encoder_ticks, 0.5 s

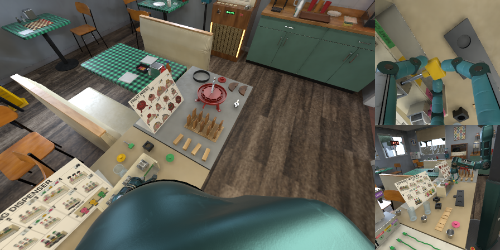R joints -45 -13 120 -41 -91 -119, 307 110 150, 3 -7 -100, -91 40 -6, 32, tips 0 -28 152, 14 8 148, -26 15 152. Torso joints 839. Base. Head -25 55. Camera 95 -31 923, 52 -24 -82, -42 -91 0
1538,1902,3414,1585,1016,694,32,0,-28,152,14,8,148,-26,15,152,839,0,0,2048,1763,2673

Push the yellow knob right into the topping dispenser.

1546,1929,3389,1587,1019,686,17,0,-19,149,14,8,149,-15,8,148,839,0,0,2048,1763,2673
